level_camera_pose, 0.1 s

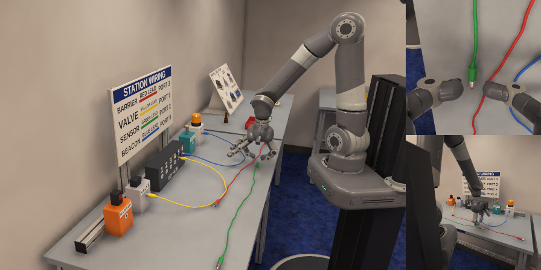R 251 653 1279, 0 99 11, -95 -4 31, 22, tips 0 -24 158, 30 123 159, 0 21 160, -30 124 157. Base. Camera 699, 0 39 92, 100 -1 0
R563663570500599511405496531022t500500500i500500500m500500500r500500500 B500500500

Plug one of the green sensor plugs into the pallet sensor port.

R563666570500599511405496531022t500501499i500503497
